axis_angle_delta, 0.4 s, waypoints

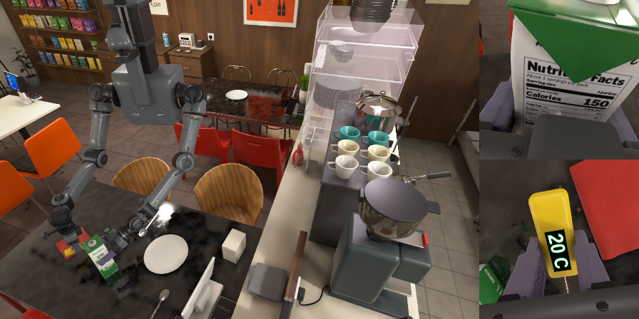R 606 -276 73, 7 -1 -100, -73 -68 -5, 33. L 676 -111 129, 75 -61 -26, -63 -78 0, 72. Base. Camera 1261 613 1212, -77 -10 -63, -10 99 -3

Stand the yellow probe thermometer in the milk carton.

right position: -0.3 0.3 6.8; rotation: -0.18 -0.83 0.53 27.3; gripper: 2.7
left position: 0.0 0.0 0.0; gripper: 6.7
